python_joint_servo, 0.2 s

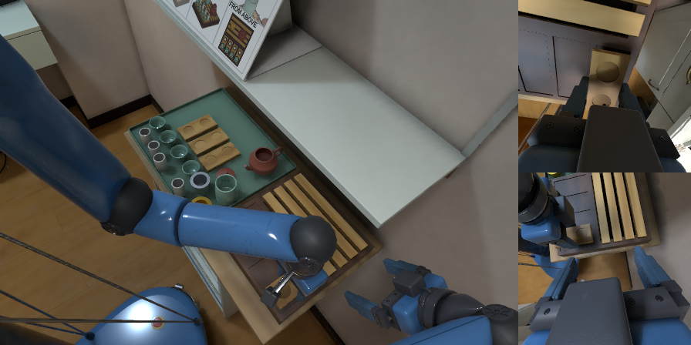R joints -2 36 62 40 -108 -99, 594 -60 164, -22 60 -77, 94 35 0, 94. L joints -29 15 88 0 -103 49, 474 2 68, 0 0 -100, 35 -94 0, 51. Torso joints 785. Base. Camera 314 -169 778, 19 53 -83, 96 -27 5
right.servo_j([-0.039, 0.629, 1.085, 0.694, -1.882, -1.731])
right.gripper.move(0.094)
left.servo_j([-0.500, 0.260, 1.534, -0.007, -1.791, 0.855])
left.gripper.move(0.051)
torso.move(0.785)
base.move(0.000, 0.000, 0.000)

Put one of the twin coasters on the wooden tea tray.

right.servo_j([-0.039, 0.630, 1.084, 0.694, -1.882, -1.731])
left.servo_j([-0.505, 0.264, 1.513, -0.006, -1.772, 0.859])
left.gripper.move(0.048)
